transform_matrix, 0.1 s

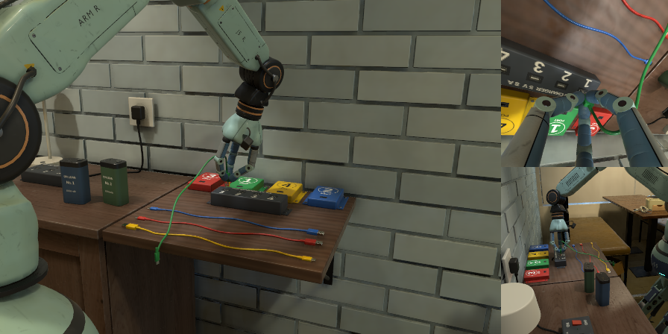R 524 -140 875, 3 30 -95, 16 94 30, 4, tips 0 -9 146, 9 6 147, -9 5 147. Base. Camera -418 -411 1159, 94 22 -26, 23 -97 1
matrix: -0.986 0.164 0.035 0.524 0.167 0.940 0.296 -0.140 0.016 0.298 -0.954 0.875; gripper: 0.004; thumb: 0.000 -0.009 0.146; index: 0.009 0.006 0.147; middle: -0.009 0.005 0.147
base: 0.000 0.000 0.000

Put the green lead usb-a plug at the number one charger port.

matrix: -0.987 0.158 0.026 0.527 0.158 0.940 0.302 -0.138 0.024 0.302 -0.953 0.871; gripper: 0.000; thumb: 0.000 -0.008 0.146; index: -0.002 0.003 0.141; middle: 0.001 0.002 0.141
